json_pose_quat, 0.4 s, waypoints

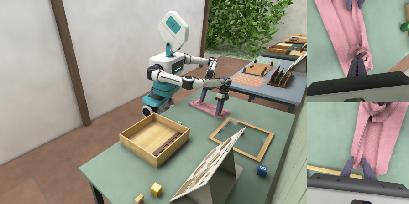R 561 -64 27, -2 -18 -98, 17 97 -18, 35. L 381 21 36, -4 -42 -91, -30 -86 41, 3. Base. Camera 860 -1332 801, -52 70 -48, 81 59 -3
{"right": {"position": [0.561, -0.064, 0.027], "rotation": [0.000, -0.088, -0.992, 0.088], "gripper": 0.035}, "left": {"position": [0.381, 0.021, 0.036], "rotation": [0.217, 0.964, -0.150, 0.014], "gripper": 0.003}, "base": [0.000, 0.000, 0.000]}

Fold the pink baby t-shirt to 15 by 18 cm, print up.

{"right": {"position": [0.564, -0.058, 0.025], "rotation": [-0.001, -0.089, -0.996, 0.016], "gripper": 0.040}, "left": {"position": [0.380, 0.018, 0.035], "rotation": [0.202, 0.968, -0.151, 0.013], "gripper": 0.000}}
